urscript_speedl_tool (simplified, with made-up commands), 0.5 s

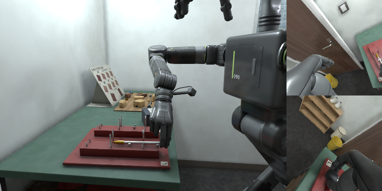R 71 298 599, -9 100 1, -8 0 -100, 19, tips 15 29 124, 23 63 125, 7 64 126, -10 43 55, -22 42 51. L 131 -82 430, 0 100 0, 97 0 25, 96, tips 15 12 123, 21 -106 124, 4 -106 125, -13 -107 122, -28 -104 102. Base. Camera 361, 0 22 98, 100 0 0

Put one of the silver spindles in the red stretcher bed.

right: speedl(in_tool([0.001, 0.001, 0.010, 0.00, 0.00, 0.00]), a=5)
right: rq_move(242)
right: set_thumb([0.002, 0.000, -0.002])
right: set_index([0.000, 0.000, 0.000])
right: set_middle([0.000, -0.002, -0.002])
right: set_ring([0.000, 0.000, 0.000])
right: set_little([0.000, 0.000, 0.000])
left: speedl(in_tool([0.000, 0.000, 0.000, 0.00, 0.00, 0.00]), a=5)
left: rq_move(0)
left: set_thumb([0.000, 0.000, 0.000])
left: set_index([0.000, 0.000, 0.000])
left: set_middle([0.000, 0.000, 0.000])
left: set_ring([0.000, 0.000, 0.000])
left: set_little([0.000, 0.000, 0.000])
set_base([0.000, 0.000, 0.000])
